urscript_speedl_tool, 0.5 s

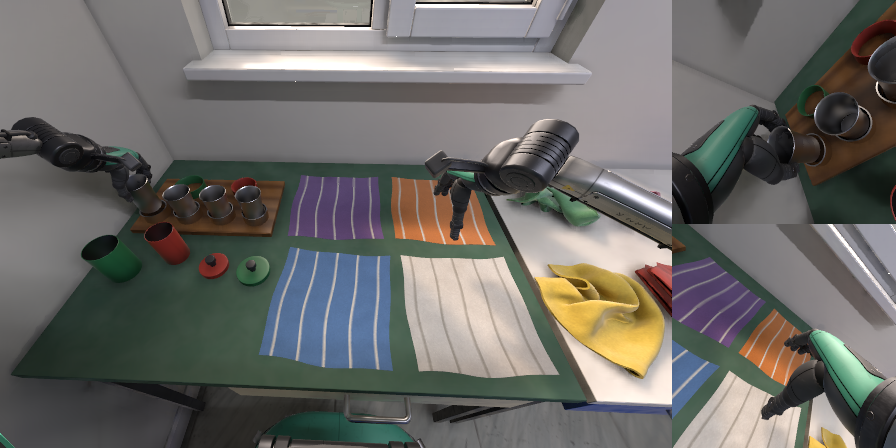R 216 367 357, 0 100 0, 4 0 100, 96, tips 15 -12 123, 21 106 124, 4 106 125, -13 107 122, -28 104 102. L -485 414 483, -24 97 4, -4 3 -100, 48, tips 15 -15 124, 24 -79 126, 6 -77 125, -10 -43 56, -22 -42 51. Base. Camera 1310, 0 75 66, 100 0 0

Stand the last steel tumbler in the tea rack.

speedl(in_tool([0.000, 0.000, 0.000, 0.00, 0.00, 0.00]), a=5) # right
rq_move(0) # right
set_thumb([0.000, 0.000, 0.000]) # right
set_index([0.000, 0.000, 0.000]) # right
set_middle([0.000, 0.000, 0.000]) # right
set_ring([0.000, 0.000, 0.000]) # right
set_little([0.000, 0.000, 0.000]) # right
speedl(in_tool([0.006, 0.001, 0.021, 0.00, 0.00, 0.00]), a=5) # left
rq_move(166) # left
set_thumb([0.000, 0.000, 0.000]) # left
set_index([0.000, 0.000, 0.000]) # left
set_middle([0.000, 0.000, 0.000]) # left
set_ring([0.000, 0.000, 0.000]) # left
set_little([0.000, 0.000, 0.000]) # left
set_base([0.000, 0.000, 0.000])
